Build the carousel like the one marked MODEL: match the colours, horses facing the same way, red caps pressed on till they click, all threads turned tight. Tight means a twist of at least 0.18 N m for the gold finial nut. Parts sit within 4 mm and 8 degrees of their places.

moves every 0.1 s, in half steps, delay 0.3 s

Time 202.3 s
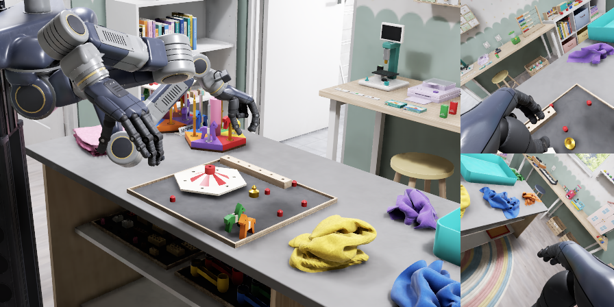C521 R453605536502600500593498463096t515488623i521606624m504606625r487607622l472604602e473579601 L512649704519597485416509447027t515474625i524432626m506432625r490459566l478460559e434658675

L545458436502528482500e512504522
L541458428502530482500e514504526
L535462422502530482500e516504528
L531468418504532484500e516504532
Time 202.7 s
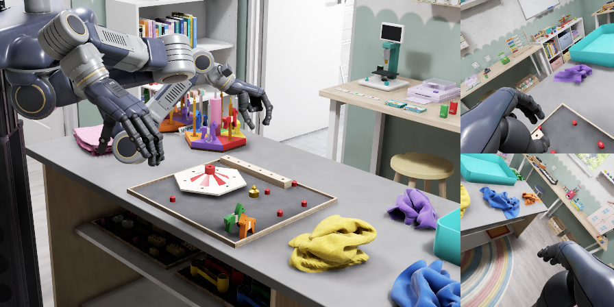C521 R453605536502600500593498463096t515488623i521606624m504606625r487607622l472604602e473579601 L521640692528594483410520462027t515474625i524432626m506432625r490459566l478460559e438657679

L525476416504534486500e518500536
L519486414504534488500e516500538
L511498416506534492500e516500538
L505510418508534496500e516498540
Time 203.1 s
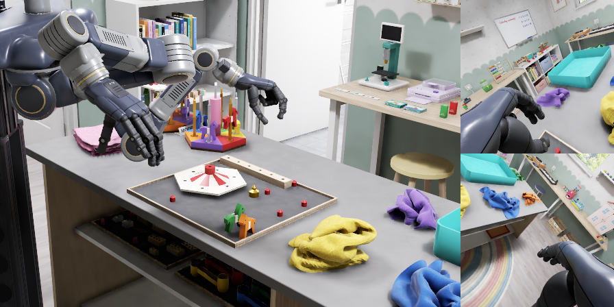C521 R453605536502600500593498463096t515488623i521606624m504606625r487607622l472604602e473579601 L528631675535591478407533485027t515474625i524432626m506432625r490459566l478460559e444657685

L499524424508534500500e516498544
L493538430508532504500e511500546
L489552440508530506500e509500546
L487562450510526508500e507498546
